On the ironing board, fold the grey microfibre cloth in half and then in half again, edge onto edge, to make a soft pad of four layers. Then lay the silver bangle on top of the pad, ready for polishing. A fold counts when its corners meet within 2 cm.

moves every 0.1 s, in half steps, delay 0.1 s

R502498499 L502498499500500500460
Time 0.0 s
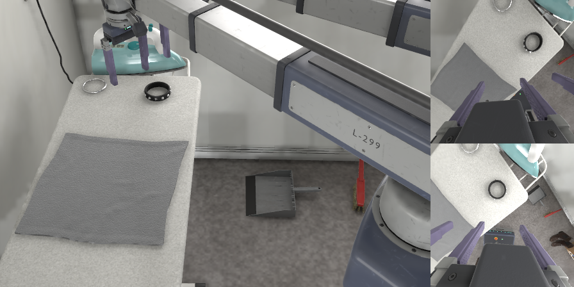C542 R475675531500600500573500568080e496612517 L446675503500600500573500568080e464612484

R521498496 L494498497502490499500
R549498490 L479496495504476495500
R571496486 L469496492507466492500
R578496485 L466496491506464490500
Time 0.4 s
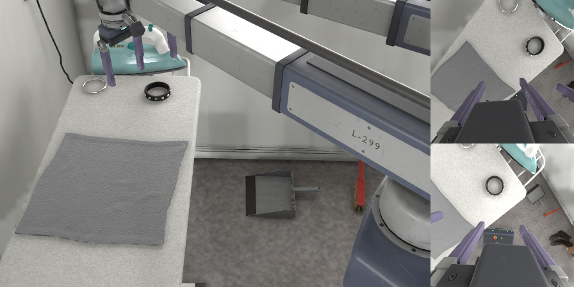C542 R482675530500600500573500568080e500612517 L444675502502600502565497576074e461612483

R578498485 L466496491506462490500
R577498487 L467496492504462491500
R579498486 L466494491504462491500
R578498485 L467494492503464489500
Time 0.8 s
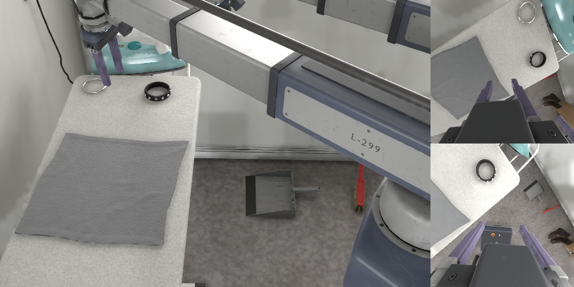C542 R497675528500600500573500568080e516612513 L436674500508599507542490590040e451612479

R576498486 L466494491503464489500
R577498487 L466494491503464489500
R576498486 L468492490503464487500
R576498486 L469492492503464487500
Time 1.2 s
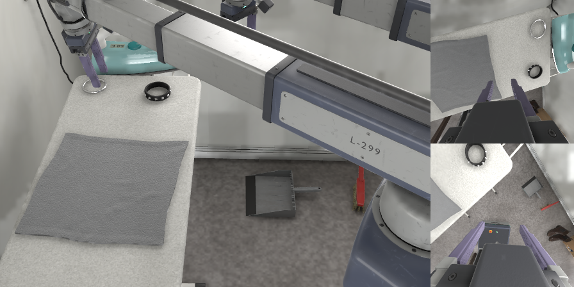C542 R513675525500600500573500568080e531612509 L429674499513598512516485598040e441612475

R576498486 L467492492503464487500
R579498486 L466492491502462486500
R577498487 L467492492500464487500
R576498486 L466492491500464487500
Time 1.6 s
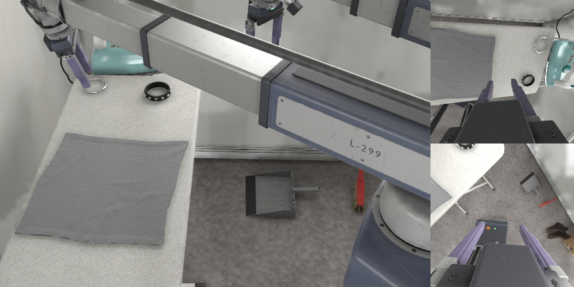C542 R529675522500600500573500568080e546612505 L422672497519597518488484598040e431612472

R576498486 L467490492499464485500
R578498485 L466490491499464485500
R577498487 L466490491499466485500
R576498486 L467488492499466485500
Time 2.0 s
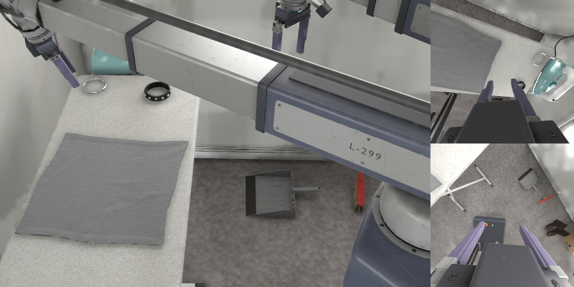C542 R544675519500600500573500568080e560612501 L414671496524594522462488592040e421612468

R576498486 L467488492498466483500
R576498486 L467488492498466483500
R558498490 L474490493498474488500
R529498494 L488494495499488494500
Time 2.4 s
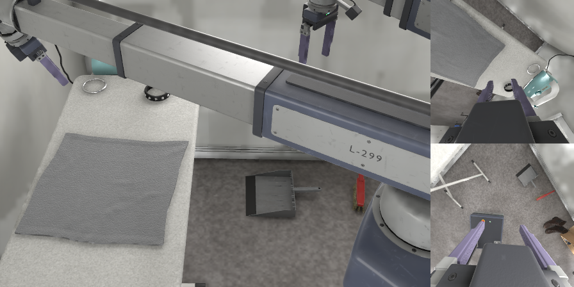C542 R560674516500600500573500568080e574612497 L407669494529592528440495580040e411612464

hold
L503498501500500500500
hold
hold
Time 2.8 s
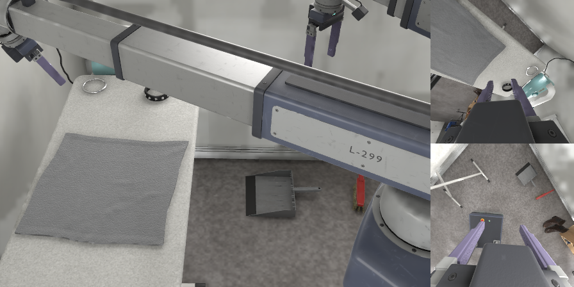C542 R561674515500600500573500568080e577612496 L406669494530591528438496578040e409612463

hold
hold
R502498499 L504498500
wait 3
R503500501
R503506501e502508499 L500504500e497508499
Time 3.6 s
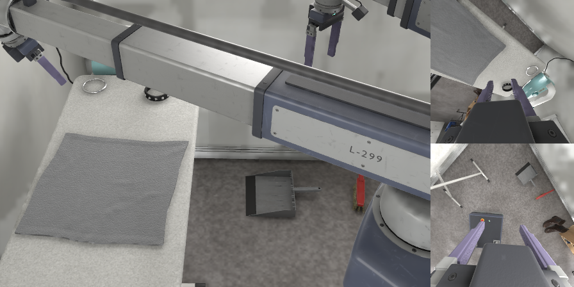C542 R561674515500600500573500568080e577612496 L407669494530591528438496578040e410612464

R502518499e502520499 L502516499e497520499
R502532499e501534497 L501532497e499534498
R502544499e502542499 L502544499e501542502
R500554500e500546500 L500554500e502546504
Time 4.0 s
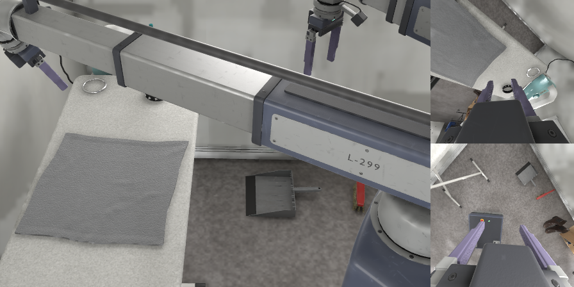C542 R562679516500600500573500568080e577615496 L406674494530591528438496578040e410615463

R500560500e500546500 L500558500e505546506
R502556499e502546499 L502554499e504546503
R502558499e502546499 L502554499e503546501
R502556499e502546499 L502552499e500546500
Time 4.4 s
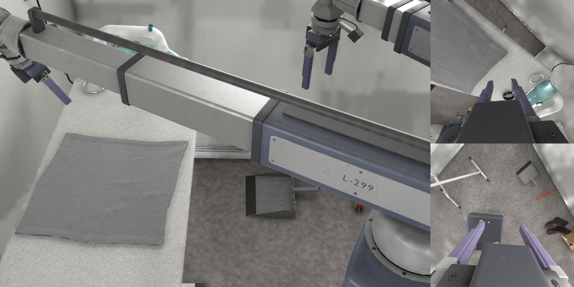C542 R562689516500600500573500568080e577625496 L407684494529592527438497578040e410625464

R500558500e500546500 L502554499e500546500
R502558499e502546499 L502554499e501546502
R502556499e502546499 L500550500e500546500
R502558499e502546499 L500552500e498546501
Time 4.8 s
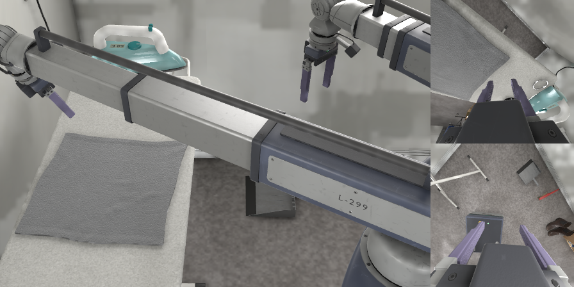C542 R562699516500600500573500568080e577635496 L407694494529592527438497578040e410635464

R500558500e500546500 L502554499e500546500
R500556500e500546500 L502552499e500546500
R502552499e502546499 L502548499e499546498
R502544499e502546499 L499540498e493546495
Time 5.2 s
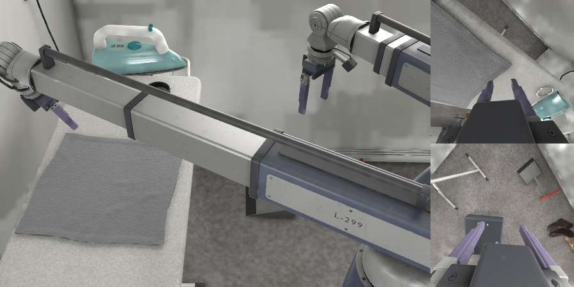C542 R562709516500600500573500568080e577645496 L407704494529592527438496578040e410645464

R502530499e502532499 L502526499e495532496
L502510499
hold
hold
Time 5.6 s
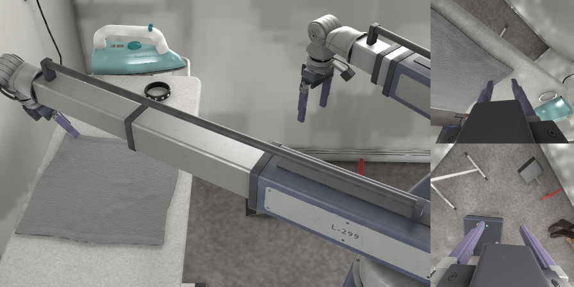C542 R562715516500600500573500568080e577652496 L406709494530591528438496578040e410652463

hold
hold
L497508499493500508500
L494516501484500517500
L490518503480500522500
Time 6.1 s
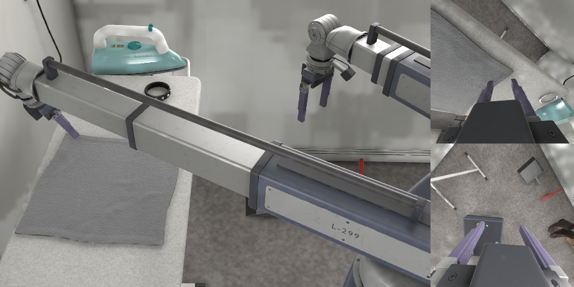C542 R562715515500600500573500568080e577652496 L406710494526593525438497578040e410652464

L488516502480500522500
L491512500480500522500
L496510497480500522500
L500506500480500522500
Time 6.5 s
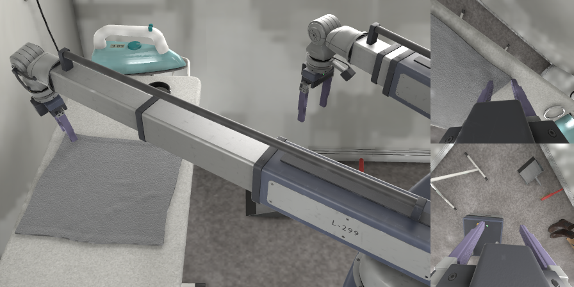C542 R562715516500600500573500568080e577652496 L404714494512599511438499579040e417652472

L500502500482500521500
L502500499489500513500
hold
hold
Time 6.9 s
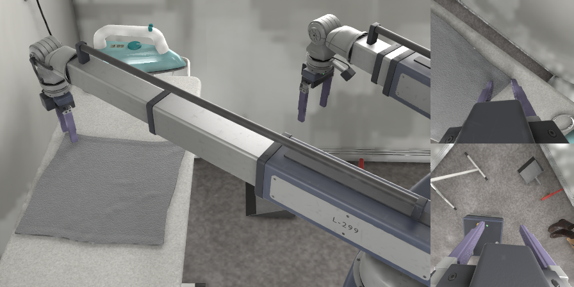C542 R562715516500600500573500568080e577652496 L404715494500600500438500579040e424652479

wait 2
R500500500 L500500500
R500502500
R502504499 L500502500
R502504499 L502504499
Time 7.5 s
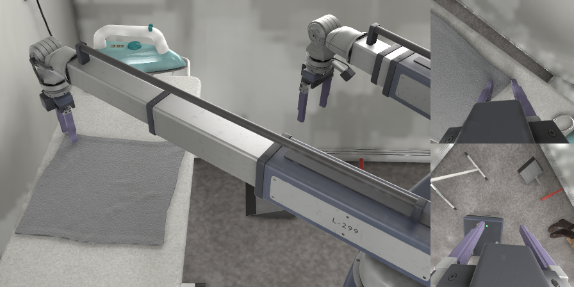C542 R562715516500600500573500568080e577652496 L404715494500600500438500579040e424652479

R502506499 L502504499
R500506500 L502504499
R500506500 L502506499
R502508499 L502506499
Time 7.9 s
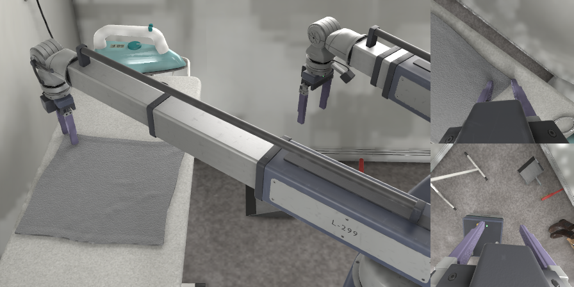C542 R562717516500600500573500568080e577654496 L404717494500600500438500579040e424654479

R501508497 L500508500
R500496500e500498500 L500496500e500498500
hold
hold
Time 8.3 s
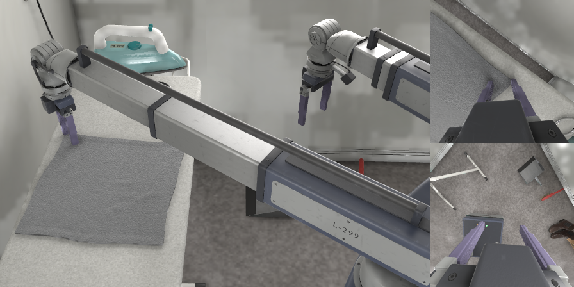C542 R562717516500600500573500568080e577655496 L404717494500600500438500579040e423655479

L502498499
hold
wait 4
L502498499500500500490
L502498499500500500490
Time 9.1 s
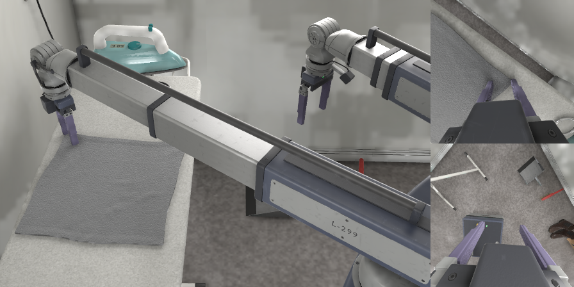C542 R562717516500600500573500568080e577654496 L404717494500600500438500579040e424654479

L502498499500500500490
L500498500500500500490
L498498501501500502490
L498498501501500502490
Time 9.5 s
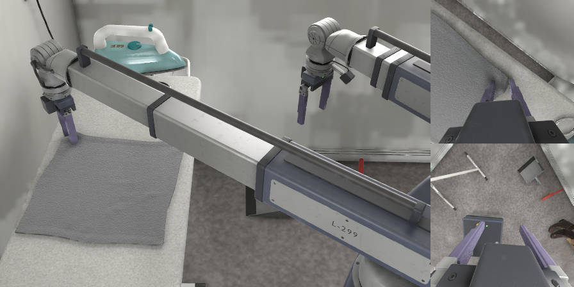C542 R562717516500600500573500568080e577654496 L404717494500600500438500579030e424654479

L500498500500500500490
L501498502500500500490
L501498502500500500491
L500498500502500499495
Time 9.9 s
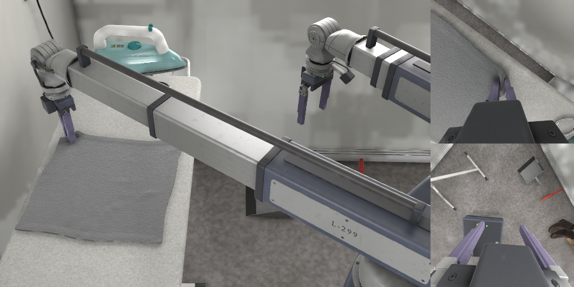C542 R562717516500600500573500568080e577654496 L404717494500600500438500579008e424654479

L500498500
L500498500501500502500
hold
hold
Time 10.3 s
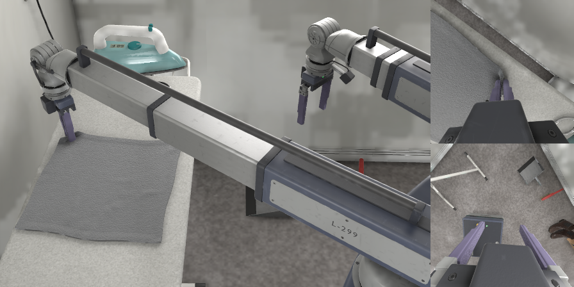C542 R562717516500600500573500568080e577654496 L404717494500600500438500579005e424654479

L500498500500500500490
hold
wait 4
L500498500501500515500
L500494500502500530500
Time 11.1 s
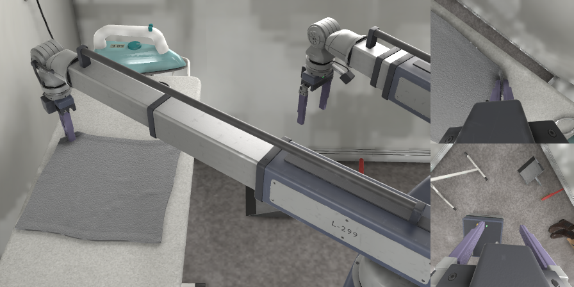C542 R562717516500600500573500568080e577654496 L404717494500600500438500579004e424654479

L504488500502500539500
L504482500501500542500
L506474499501498542500
L511470499502496539500
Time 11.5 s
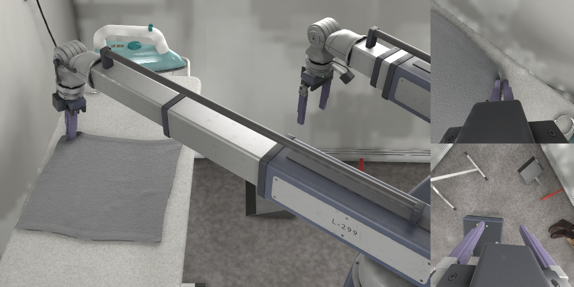C542 R562717516500600500573500568080e577654496 L404715494476597501440484578004e439654477

L517464498504492538500
L523460497508490537500
L531458495509486536500
L540456495513484534500
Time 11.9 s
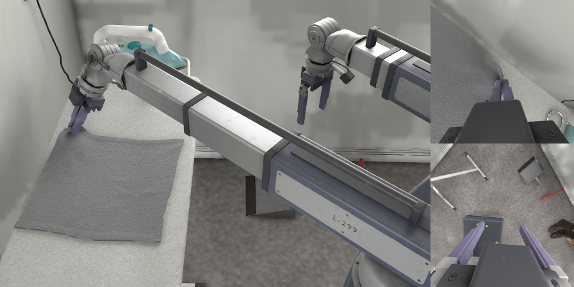C542 R562717516500600500573500568080e577654496 L407709494451587502443466575004e457654475

L551458494516480530500
L560462494520478526500
L568466492520474521500
L568470492518474518500
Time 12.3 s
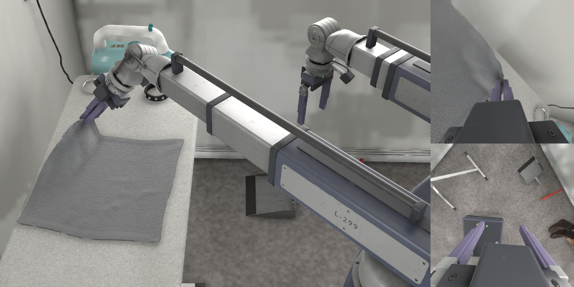C542 R562717516500600500573500568080e577654496 L417701493433574503443446562004e476654473

L545482495510482511500
L517492498
hold
hold
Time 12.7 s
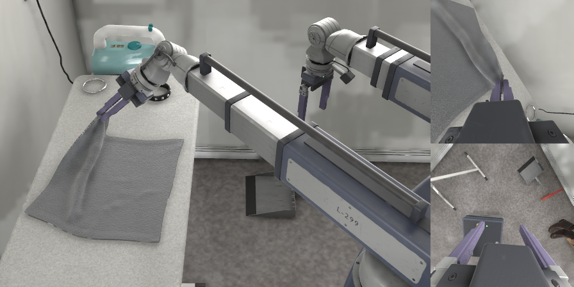C542 R562717516500600500573500568080e577654496 L427697492427568499441437550004e488654472

hold
hold
hold
L499498498
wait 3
L535492498506486503500
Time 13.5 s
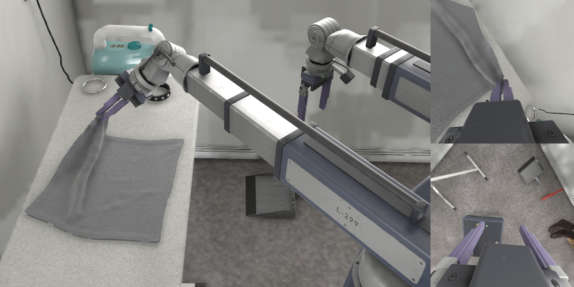C542 R562717516500600500573500568080e577654496 L426697492427568499441437550004e488654472

L569488494513472507500
L588488491515464508500
L588496491515464503500
L584506493517464498500
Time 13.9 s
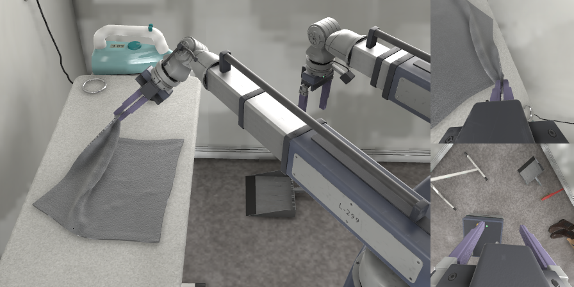C542 R562717516500600500573500568080e577654496 L440696490425566491435431533004e499654475

L581514492517464493500
L577522492517466489500
L572530492516468483500
L562538493515472477500
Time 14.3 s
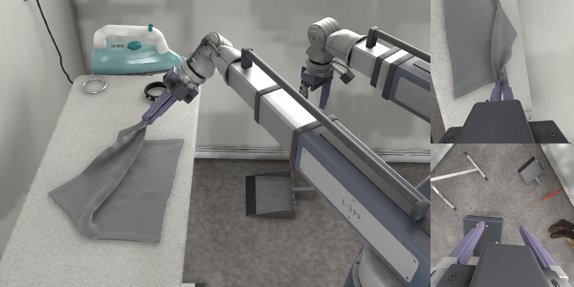C542 R562717516500600500573500568080e577654496 L457699489432571481427433508004e510654478

L552542496515476472500
L538542496513480469500
L526542498514486466500
L515540499513492464500
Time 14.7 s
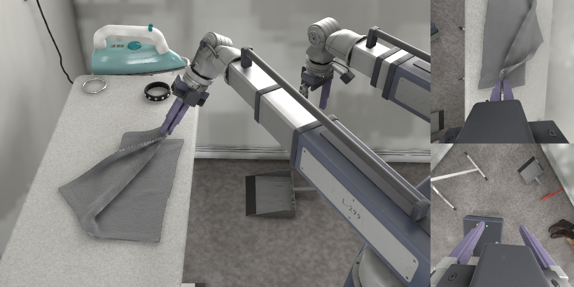C542 R562717516500600500573500568080e577654496 L466707488451585479415449489004e510654479

L508532498514496466500
L504520500509498478500
hold
hold
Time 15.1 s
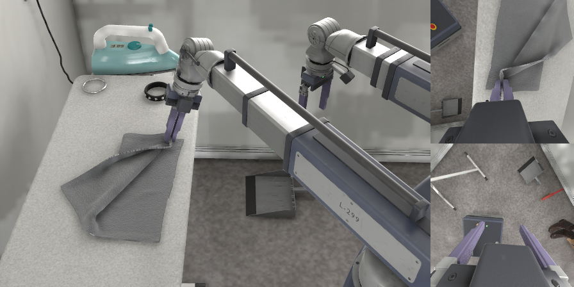C542 R562717516500600500573500568080e577654496 L468713488469594484407467484004e501654476

hold
hold
L500500500500500500536
hold
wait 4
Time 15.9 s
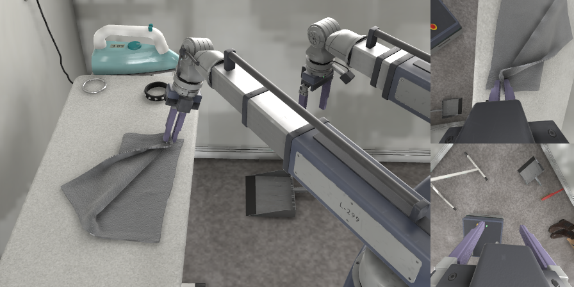C542 R562717516500600500573500568080e577654496 L468713488469594484407467484013e501654476

hold
hold
hold
hold
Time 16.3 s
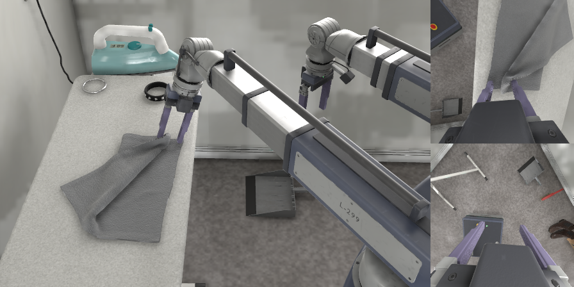C542 R562717516500600500573500568080e577654496 L468713488469594484407467484040e501654476

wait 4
L508498507
L524498519
L537498528
L541500531
L533494524496498505500
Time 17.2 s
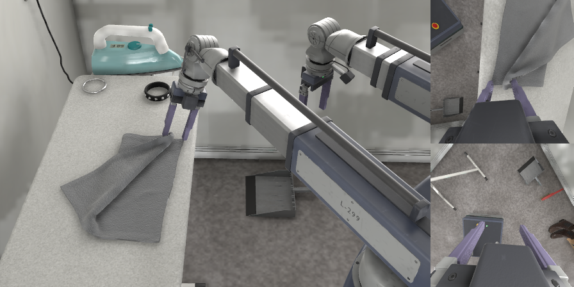C542 R562717516500600500573500568080e577654496 L472713491469594484407467484040e505654479

L518482513484498513500
L510470506475498522500
L508462507473498525500
L501458502472500524500
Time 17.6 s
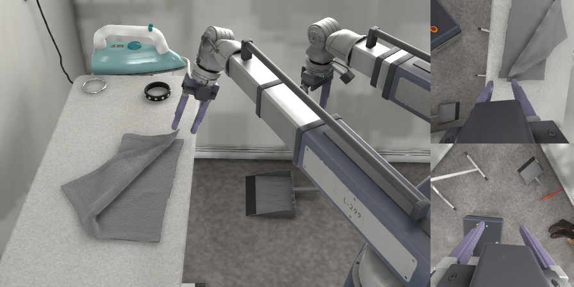C542 R562717516500600500573500568080e577654496 L477710494462589475410458486040e512654487

L486458491471502517500
L461468473471504506500
L436484454477506494500
L415494440483508489500
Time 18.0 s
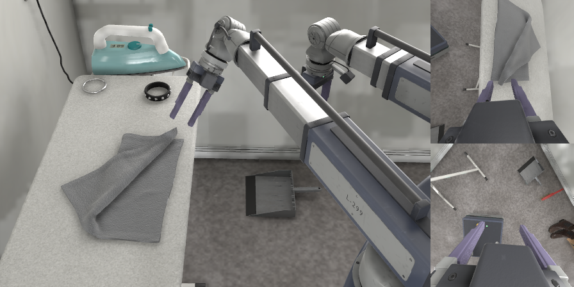C542 R562717516500600500573500568080e577654496 L474703493451577459416445497040e515654496

L411498438486510487500
L413498437486512487500
L411498438489512488500
L411498438490512489500
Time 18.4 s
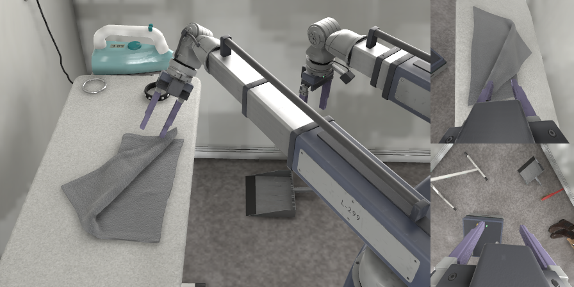C542 R562717516500600500573500568080e577654496 L456702481455576453412454509040e497654488

L411498438491512491500
L412498440492514493500
L411498438494514492500
L415506440499514489500
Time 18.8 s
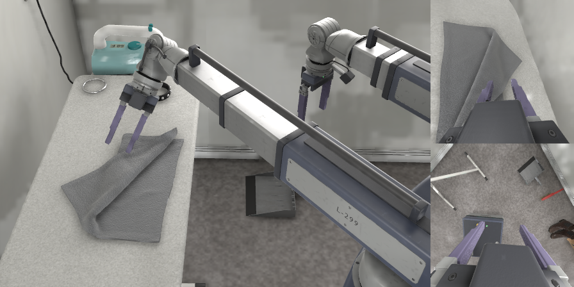C542 R562717516500600500573500568080e577654496 L437702468457576452410461520040e481654478

L419520443505512484500
L428530447513512477500
L439536455518510475500
L458528470517508480500
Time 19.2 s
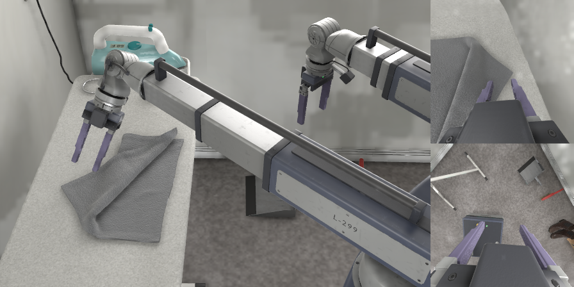C542 R562717516500600500573500568080e577654496 L420706456462583459408472527040e463654465

L479514486510504488500
hold
hold
hold
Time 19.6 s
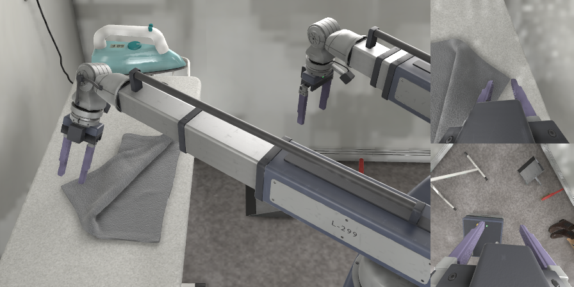C542 R562717516500600500573500568080e577654496 L414710452469589467407479529040e454654458

hold
L498510496510496493500
L495520496521494484500
L492524493527492482500
L492520493527492482500
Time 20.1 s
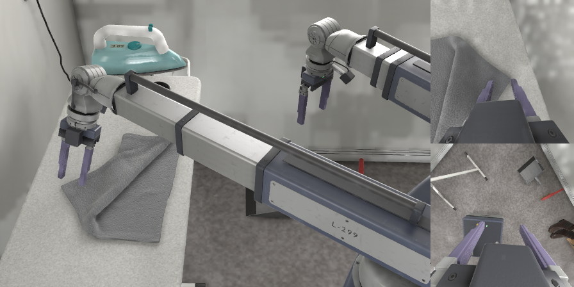C542 R562717516500600500573500568080e577654496 L414712452475593472405482525040e450654454

L495516494526494480500
L498512496525496478500
L500508500525498478500
L500504500523500479500
